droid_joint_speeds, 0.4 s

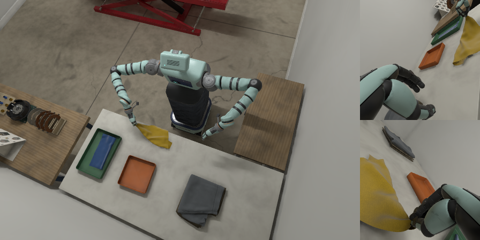R joints 45 84 -34 121 80 -44 32, 527 -236 107, 22 16 -96, 79 55 27, 0, tips 11 31 102, 17 34 102, 4 34 103. L joints 89 118 -80 124 138 -32 -22, 465 324 202, 23 -19 -95, -74 61 -30, 35, tips 13 -17 104, 18 -64 105, 4 -65 105. Torso joints 171. Base. Camera 856 421 1580, -30 -21 -93, -35 93 -10

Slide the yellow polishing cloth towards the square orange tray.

[0.00, 0.00, 0.00, 0.00, 0.00, 0.00, 0.00, 1.00, 0.000, 0.000, 0.000, 0.000, 0.000, 0.000, 0.000, 0.000, 0.000, -0.34, -0.15, 0.02, 0.42, -0.98, 0.82, 0.43, 0.56, 0.001, 0.000, -0.002, -0.001, 0.006, -0.001, 0.000, 0.003, -0.001, 0.000, 0.000, 0.000, 0.000]
